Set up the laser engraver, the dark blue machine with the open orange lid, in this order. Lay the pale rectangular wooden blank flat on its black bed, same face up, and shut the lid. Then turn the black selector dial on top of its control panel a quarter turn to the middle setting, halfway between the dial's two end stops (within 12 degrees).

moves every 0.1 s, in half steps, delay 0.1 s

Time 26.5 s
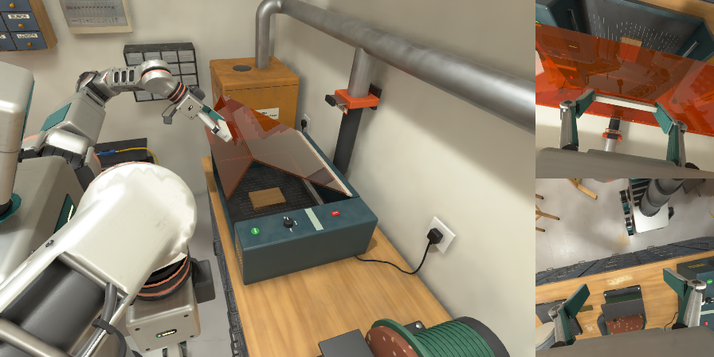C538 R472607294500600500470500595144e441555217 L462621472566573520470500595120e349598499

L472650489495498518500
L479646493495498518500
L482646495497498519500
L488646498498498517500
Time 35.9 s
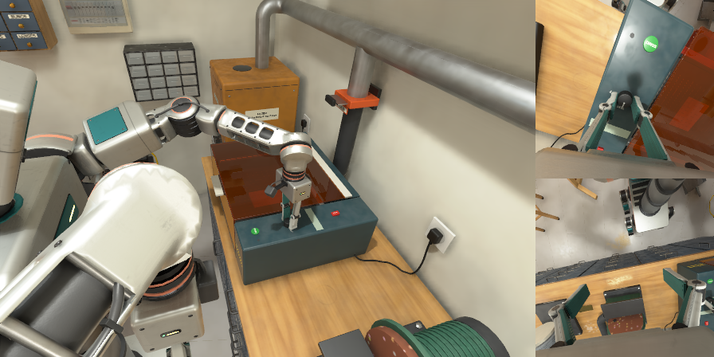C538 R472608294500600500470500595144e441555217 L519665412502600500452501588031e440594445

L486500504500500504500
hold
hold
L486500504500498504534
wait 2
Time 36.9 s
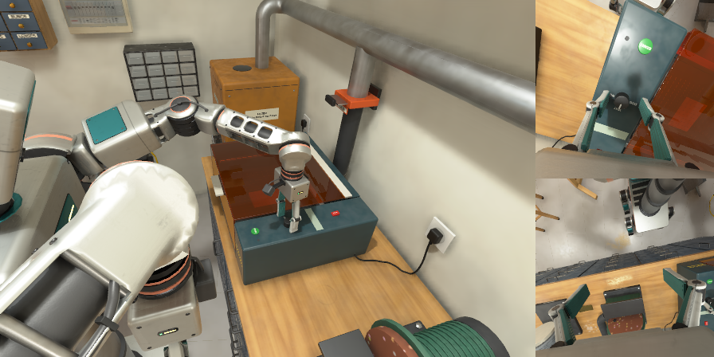C538 R472608295500600500470500595144e441555217 L518665412500600500453500588065e440594445

L500486500
L501472498
L497448496
L489426496499500497500
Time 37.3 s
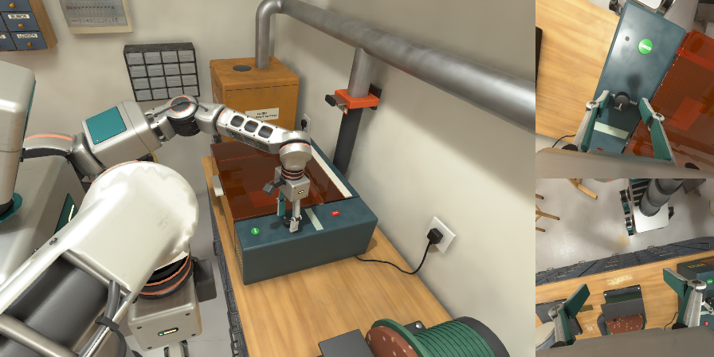C538 R472607295500600500470500595144e441555217 L518664412500600500453500588065e440594445

L471410495500500496500
L450404495499500493500
L436408497500500491500
L431418496500502491500
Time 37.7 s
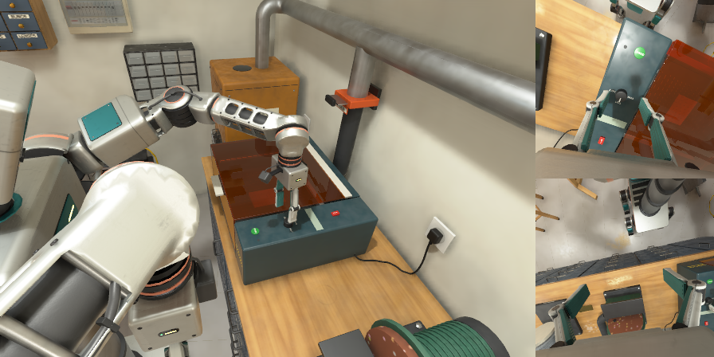C538 R472607294500600500470500595144e441555217 L514651412502600500453501588065e437586447

L441436500
L456454501500500496500
L475472500
hold
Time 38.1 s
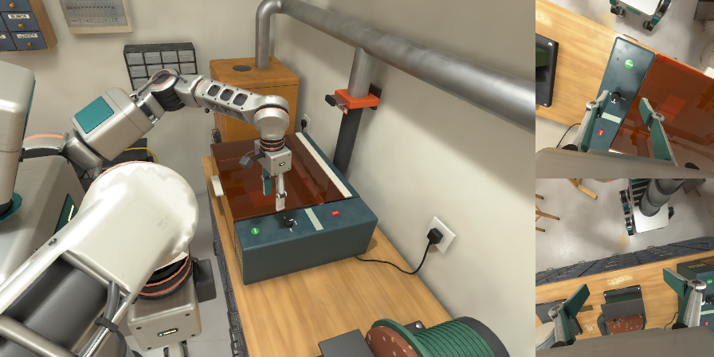C538 R472607294500600500470500595144e441555217 L505640412507600500453503588065e428578455

hold
hold
hold
hold
hold
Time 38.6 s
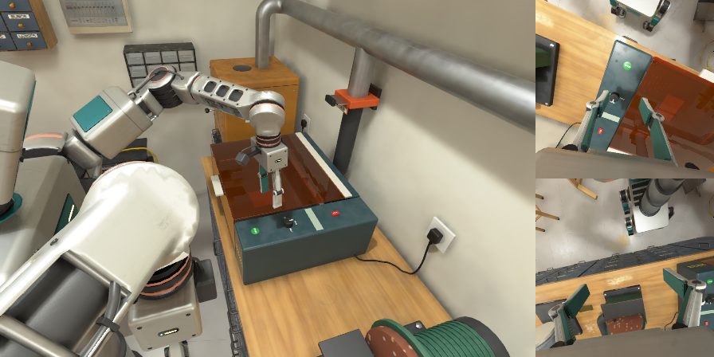C538 R472607295500600500470500595144e441555217 L504638412507600500453503588065e427577455

hold
L498500499
hold
hold
L501500498
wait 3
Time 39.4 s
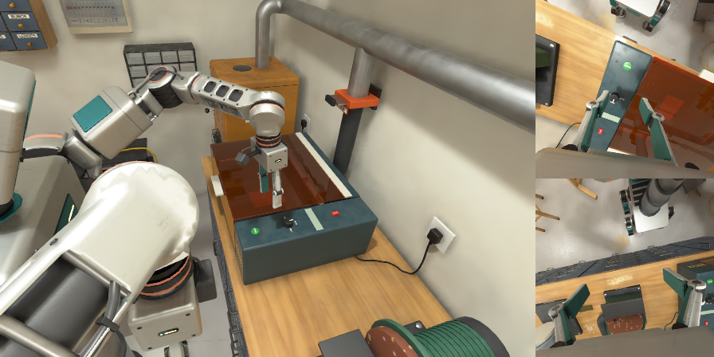C538 R472607295500600500470500595144e441555217 L503638411507600500453503588065e427577455

hold
hold
hold
hold
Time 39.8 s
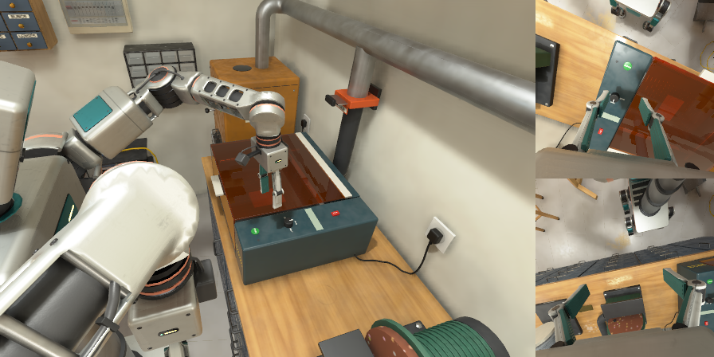C538 R472607295500600500470500595144e441555217 L503638411507600500453503588065e427577455

hold
hold
hold
hold
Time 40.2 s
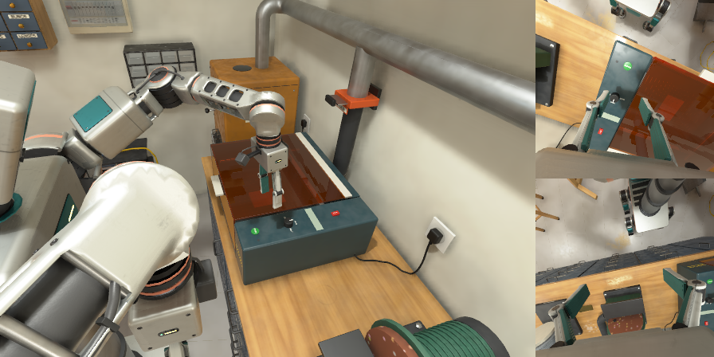C538 R472607294500600500470500595144e441555217 L503638411507600500453503588065e427577455

done
